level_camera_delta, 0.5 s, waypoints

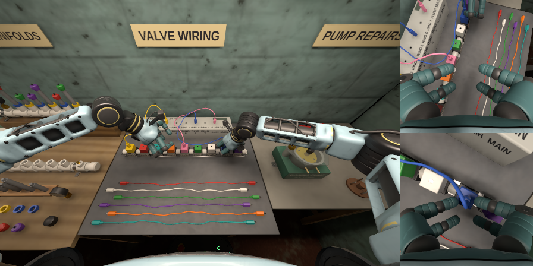R 129 526 363, -12 96 24, 89 -1 46, 22, tips 19 -19 109, 19 19 109, -19 19 109, -19 -19 109. L -113 401 303, 57 81 15, 26 0 -97, 35, tips 19 26 110, 19 -25 110, -19 -26 110, -19 26 110. Base. Head 0 49. Camera 590, 0 75 66, 100 0 0

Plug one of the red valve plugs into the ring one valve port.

R528355449504487504499t500500500i500500500m500499500r500500500 L500500500500500500499t500500500i500499500m500500499r500501499
